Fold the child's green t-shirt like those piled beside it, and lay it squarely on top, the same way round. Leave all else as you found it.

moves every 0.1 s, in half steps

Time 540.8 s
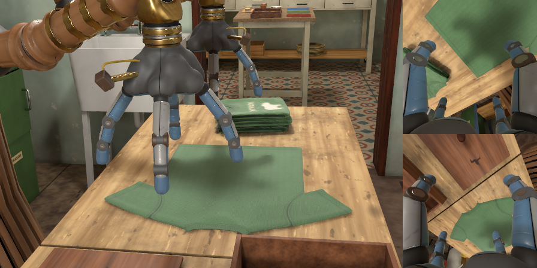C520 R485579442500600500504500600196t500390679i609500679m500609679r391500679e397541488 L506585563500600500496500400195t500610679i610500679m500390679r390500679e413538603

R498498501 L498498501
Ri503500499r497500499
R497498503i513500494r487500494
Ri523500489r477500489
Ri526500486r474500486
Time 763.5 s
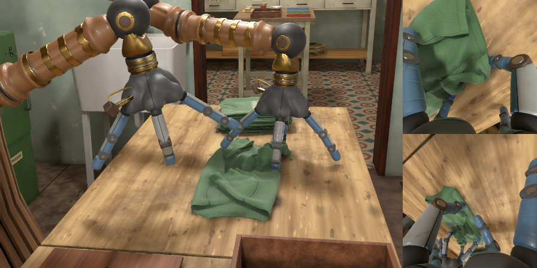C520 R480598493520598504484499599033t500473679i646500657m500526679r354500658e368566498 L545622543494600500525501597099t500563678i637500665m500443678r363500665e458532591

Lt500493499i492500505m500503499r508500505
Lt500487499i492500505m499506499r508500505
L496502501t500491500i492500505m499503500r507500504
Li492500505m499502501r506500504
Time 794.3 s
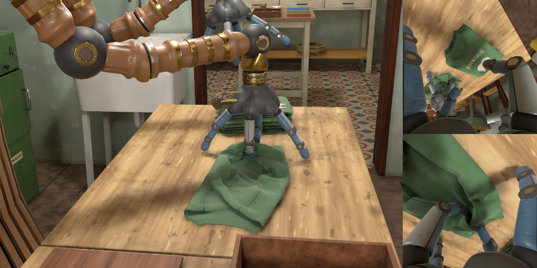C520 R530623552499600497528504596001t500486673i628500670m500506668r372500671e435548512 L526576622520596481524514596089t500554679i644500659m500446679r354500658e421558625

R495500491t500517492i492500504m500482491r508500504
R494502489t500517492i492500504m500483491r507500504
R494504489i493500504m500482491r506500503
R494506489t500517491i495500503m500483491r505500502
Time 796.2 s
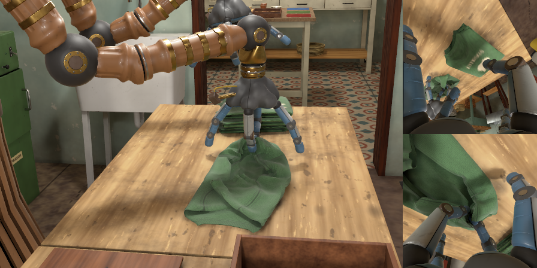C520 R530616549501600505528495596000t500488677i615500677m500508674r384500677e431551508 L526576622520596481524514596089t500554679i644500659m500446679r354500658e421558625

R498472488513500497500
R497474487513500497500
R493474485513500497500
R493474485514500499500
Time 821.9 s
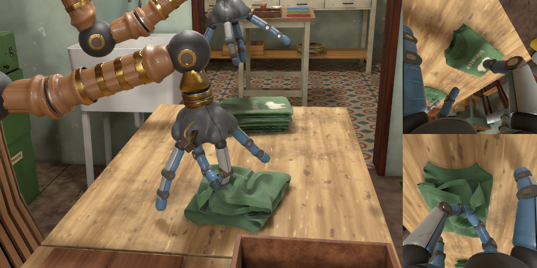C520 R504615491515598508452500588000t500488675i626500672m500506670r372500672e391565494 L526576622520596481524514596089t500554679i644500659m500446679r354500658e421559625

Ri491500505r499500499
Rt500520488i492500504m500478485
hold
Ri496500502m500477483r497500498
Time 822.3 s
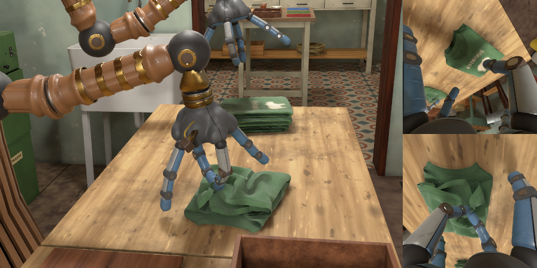C520 R504615491515598508452500588000t500489676i618500676m500507673r375500674e391565494 L526576622520596481524514596089t500554679i644500659m500446679r354500658e421559625

Rt500520486i498500501m500476482
hold
R495494494
R490488490
R487486487
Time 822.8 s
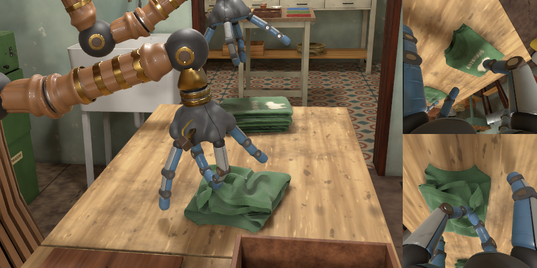C520 R503613489515598508452500588000t500489676i616500677m500507673r375500673e390565494 L526576622520596481524514596089t500554679i644500659m500446679r354500658e421559625

R484488484
R483490483
R482492481
R482496478
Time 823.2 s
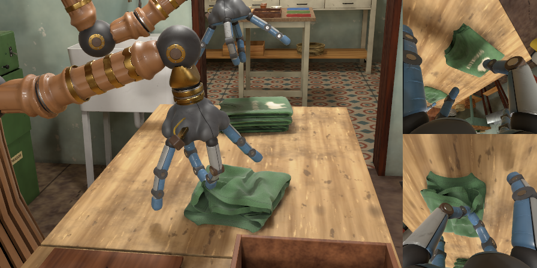C520 R499611485516598508452500588000t500489676i616500677m500507673r375500673e388566494 L526576622520596481524514596089t500554679i644500659m500446679r354500658e421559625

R482500478
R483502480
R483504480
R483504483
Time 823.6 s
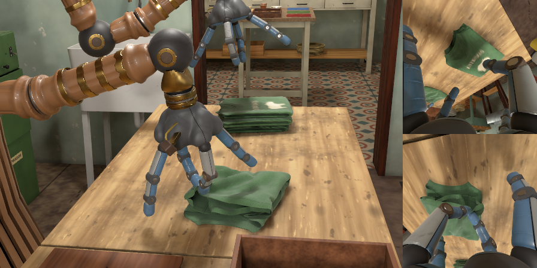C520 R496612481516598508452500588000t500489676i616500677m500507673r375500673e385566494 L526576622520596481524514596089t500554679i644500659m500446679r354500658e421559625

R483506483
R487508485
R490508488
R494504492
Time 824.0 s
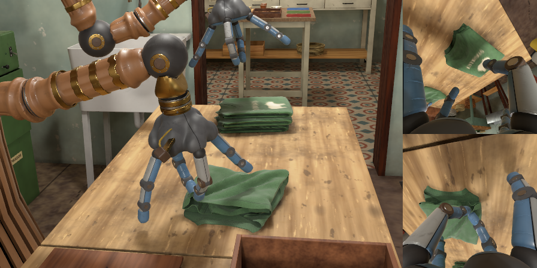C520 R494614478515598508452500588000t500489676i616500677m500507673r374500673e383566494 L526576622520596481524514596089t500554679i644500659m500446679r354500658e421559625

hold
hold
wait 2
R497500503t500518488i499500500m500478484 L499500486500502500500
R498502504t500515490m500482487r495500497 L499502470498502501500i502500498
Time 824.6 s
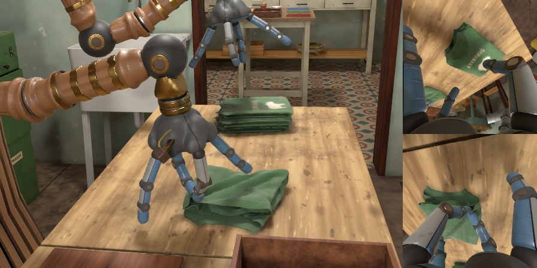C520 R493614478515598508452500588000t500489676i615500677m500507673r374500673e383566494 L527576620520596481525514596089t500554679i644500659m500446679r354500658e422559625

R498502504t500509494i508500496m500489493r491500494 L500502459497502503500t500499500m500501500
R498498501t500500499i520500489m500502501 L500500453498502504500
R498492501t500487502i519500489m500517505r488500491 L499500449498502504500t500497499i502500498m500505499r501500501
R500486500t500491503i520500487m500513506 L499502449497504503500t500499500m500501500r499500500
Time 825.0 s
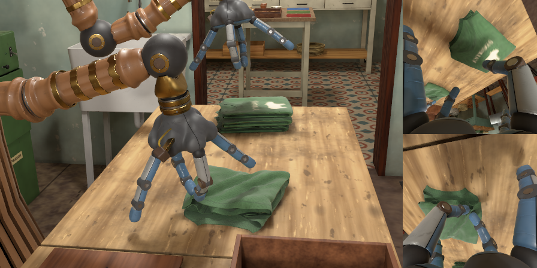C520 R494614479516598508452500588014t500482677i634500667m500515676r363500665e383566495 L527577609516596479526517595084t500552678i643500660m500448678r355500658e423558623

R499480498503504497500t500488503i514500490m500515505r494500495 L497504446495504504500t500497499i502500498m500504499r501500501
R496476495507506496500t500496501i510500492m500506502r495500495 L497504443495502504500t500499501i503500497m500500501r500500499
R496474493509508495500t500492500m500509500r495500496 L496504439495504504500t500498500i503500497m500504500r501500500
R498472488511510494500t500499500m500502500 L494504435497504505500t500500501m500500501r498500498
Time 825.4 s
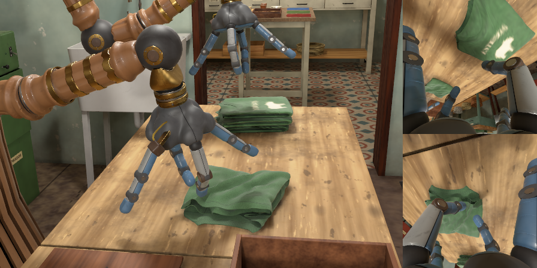C520 R494608478519597512457497590034t500473679i645500659m500527679r360500663e382566494 L526578596512596476528520594081t500551679i642500661m500450678r359500662e424558621

R500472487511510494500t500494500m500506500r497500497 L497506433497504505500i505500496r497500497e512494477
R500472484512512493500t500498500m500503500r495500496 L499508433495504504500i504500496m500501500r495500495
R497476484515512496500t500492500m500508500 L498510434494504505500t500499500m500499500r495500496
R496480485516510497500t500498500m500502500r495500496 L496510436494504505500m500501500
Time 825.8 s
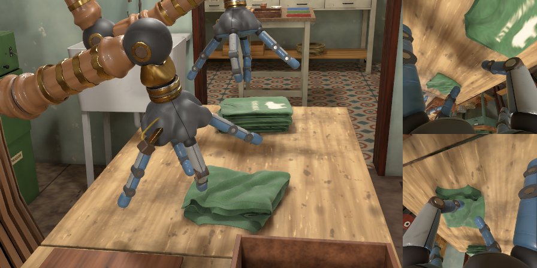C520 R494603475524595519464491593043t500469679i645500659m500531679r358500661e382566494 L526580583508596473529524593081t500551679i645500658m500450679r359500662e427557616

R499482483519510498500t500494500m500506500r496500496 L494512435494504505500
R500484482520510499500t500498500m500503500 L492514434495504507500t500499500
R499486480521510501500t500493500m500508500 L497514433495502507500t500496499i498500502m500505499r499500499
R498488481521510501500t500498500m500503500 L498512429494502505500t500499500i501500500m500501500r498500498
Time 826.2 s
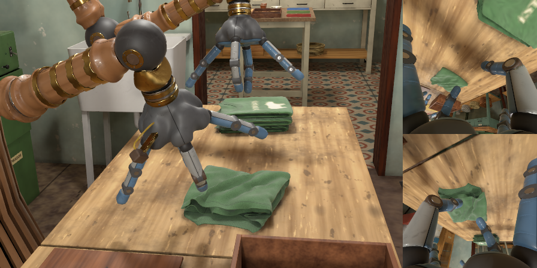C520 R494600471527591532472475593057t500462679i645500659m500538679r354500657e385566492 L525584566502595469530529591075t500548679i645500658m500453678r357500660e429555613

R498486481521510501500t500494500m500507500 L498514432492502506500t500496499i499500501m500505499r499500499
R498484481520510502500t500498500m500502500 L498518434492500506500t500500501i500500499m500500501r497500497
R498486481520510502500t500493500m500507500 L499522436492500506500t500499500i501500499
R500488482521510501500t500498500m500502500 L498524437492502506500i503500497m500500501r497500497
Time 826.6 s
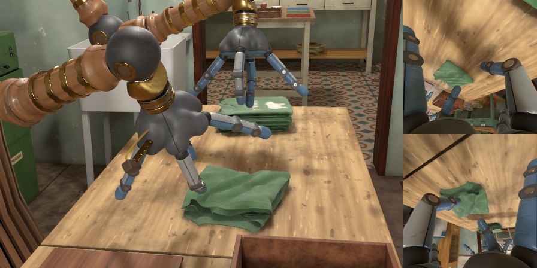C520 R494597467529585544479461590068t500456679i645500659m500543679r354500657e388565490 L525589550496593464529535589074t500547679i643500661m500453679r357500660e433554609

R502488483521510501500t500493500m500507500 L494522440494502505500i505500496m500500499r496500496
R500490484521510501500t500498500m500502500 L494520445494500505500t500499500m500501500
R499492483518510500500t500493500m500507500 L495522447494500505500i503500497
R500494482518510500500t500498500m500503500 L495526447493500504500t500501500r497500497
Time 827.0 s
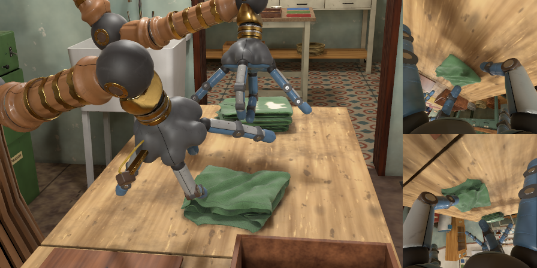C520 R495595463532579553486449585076t500452679i645500659m500547679r354500657e391565487 L524593539492592461528539587072t500546679i646500658m500454679r357500660e436552605

R500494484518508500500t500493500m500507500 L493526451493500504500t500499500m500501500
R500496484516508500500t500498500m500502500 L496524457494500505500t500499500
R501496486513508500500t500494500m500507500 L498522463495500504500r497500497
R503498487513506500500t500498500m500502500 L498520466495500504500m500501500r496500496
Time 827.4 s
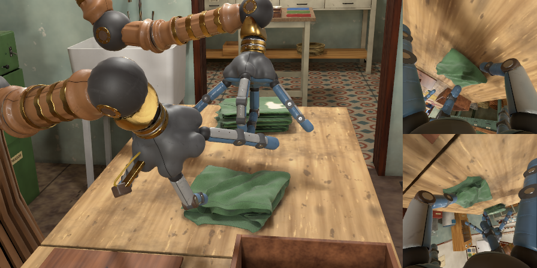C520 R496594459536571561492437578090t500445679i645500659m500554679r354500657e393564485 L523600527488590457527544586071t500545679i646500657m500454679r359500662e438550601

R502498490513506500500t500493500m500507500 L496516470495502504500r495500496
R499500493511506501500t500489500m500511500 L495510475
Rt500487500m500514500 L497504487497500500500
R498498501
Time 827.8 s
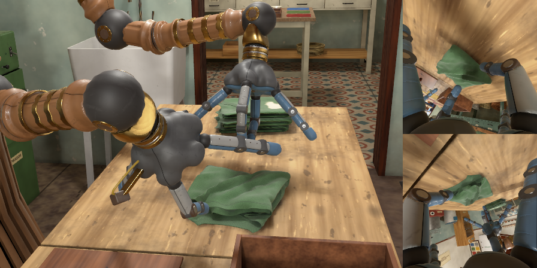C520 R496594458537567564494432573114t500433679i645500659m500566679r354500657e395564483 L523602522486588456526547584070t500545679i646500657m500455679r354500658e439549599

L497498503
L497498503
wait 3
R498496504 L500498503
hold
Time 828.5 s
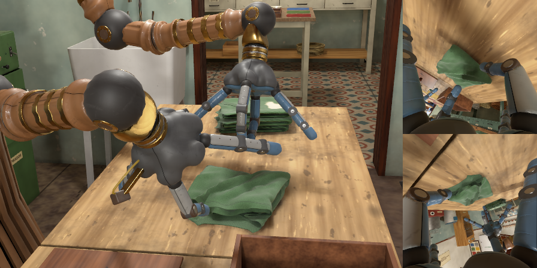C520 R496594458537567564494433574119t500431679i645500659m500569679r354500657e395564483 L523602522486588455526547584070t500545679i646500657m500455679r354500657e439549599

hold
hold
L497506497498500501500
L496516493496500501500t500498500m500501500
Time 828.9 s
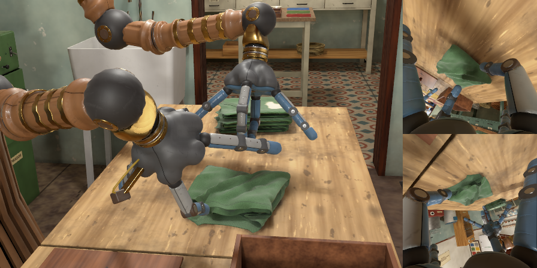C520 R496594458537567564494433574119t500431679i645500659m500569679r354500657e395564483 L523603522486588455526547584070t500545679i646500657m500455679r354500657e439549599

L498522488496500501500t500497499i498500502m500505498r502500501
L500526490494500502500t500498500i500500501m500502500r501500500
L500528490493500501500t500498500i499500501m500504499r500501500
L497530490493498501500t500495499i497500502m500508498r503500503
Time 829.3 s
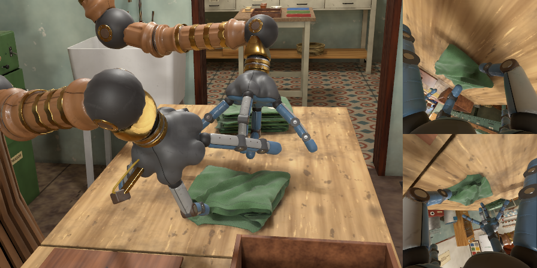C520 R496594458537567564494433574119t500431679i645500659m500569679r354500657e395564483 L523609519484586451526551582064t500543678i646500658m500458678r355500658e440548598

L494530489t500499500i500500499m500501500r499500500
L495528491t500496499i501500499m500505499r503500502
L495524494499500498500t500501501i503500497m500497502r498500498
L495518497t500499501i506500495m500500501
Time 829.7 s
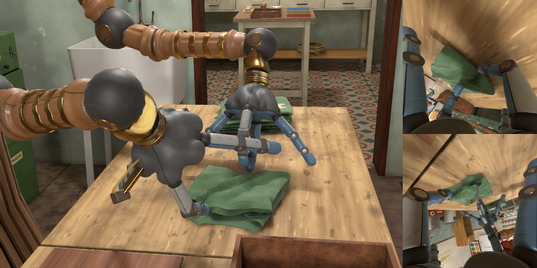C520 R496594458537567564494433574119t500431679i645500659m500569679r354500657e395564484 L523616516484585450525553581056t500539678i640500663m500463678r357500660e440548597

L493512495t500502501m500498501
L495508494t500495498i504500496m500508497r501500501
L495506494t500498500i503500497m500502500r499500500
L495504494t500494501m500506501
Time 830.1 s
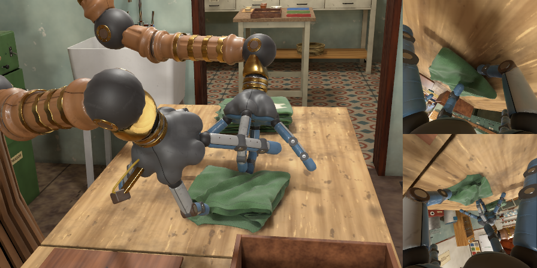C520 R496594458537567564494433574119t500431679i645500659m500569679r354500657e395564484 L522618515484585450525553581051t500536677i644500659m500466677r354500658e440548597

L495504494t500491502m500507502
L496506493t500497499i499500501m500507498r501500501
L495504491t500489495i493500506m500520491r503500503
L494502489t500480489m500532482r506500505
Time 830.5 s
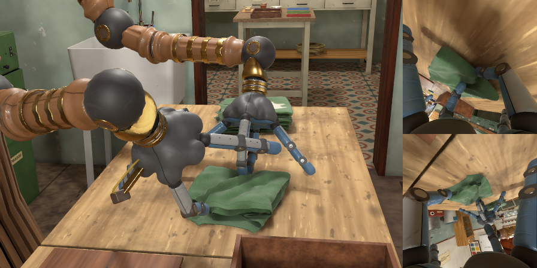C520 R496594458537567564494433574119t500431679i645500659m500569679r354500657e395564483 L521619513484585450525553581032t500527676i644500659m500476676r356500660e440548596

L495502491t500477488i492500506m500532481r509500507
L496500493t500486492i492500506m500519488r508500506
L496498495t500491495i492500506m500512493r508500506
Lt500490495i492500505r508500505
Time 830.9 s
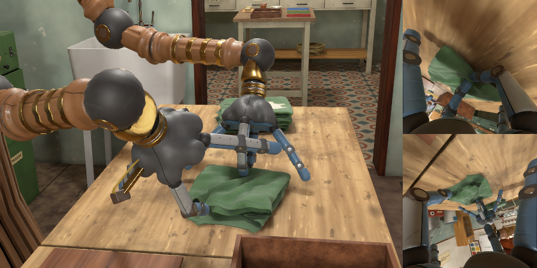C520 R496594458537567564494433574119t500431679i645500659m500569679r354500657e395564484 L521620511484585450525553581001t500514672i634500667m500494667r366500667e440548595

Lt500488494i492500505m500514492r508500505
Lt500486494i492500505m500514494r507500504
Lt500486494i492500505m500514494r508500504
L498496501t500481490i492500504m500519489r507500504
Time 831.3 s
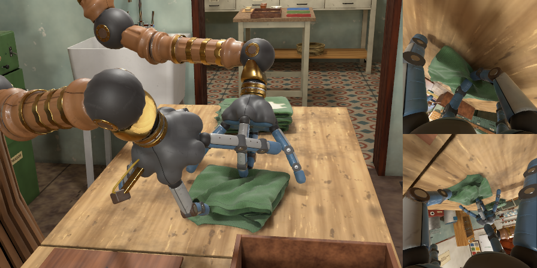C520 R496594458537567564494433574119t500431679i645500659m500569679r354500657e395564484 L521620510484585450525553581000t500515675i625500673m500495669r374500672e440548595

Lt500478488m500522486r506500503
L497496503t500478487i496500502m500524485r505500502
L497494503t500478486i496500501m500525483
L497490503t500477485i497500501m500526481r503500501
